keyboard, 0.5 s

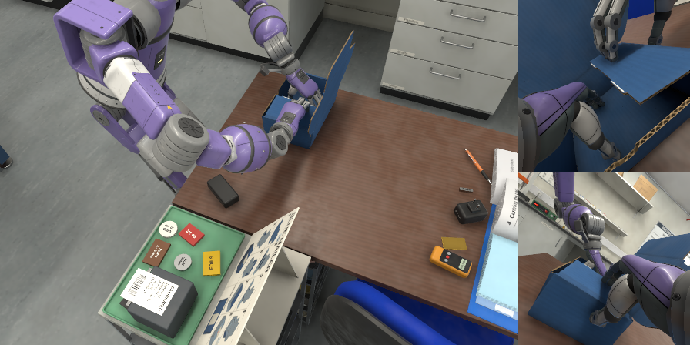R 66 945 897, 25 82 52, 36 -58 73, 63, tips 15 7 124, 21 86 125, 4 86 125, -13 86 121. L 101 1015 1013, 1 100 -2, -81 2 58, 89, tips 15 6 124, 21 -97 126, 4 -99 125, -13 -99 122. Base. Camera 1771, -3 80 60, 100 4 0

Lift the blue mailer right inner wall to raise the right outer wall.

R> d1 f4 w1 k1 j1 x1 L> x2 thumb 0 1 0 index 0 -1 0
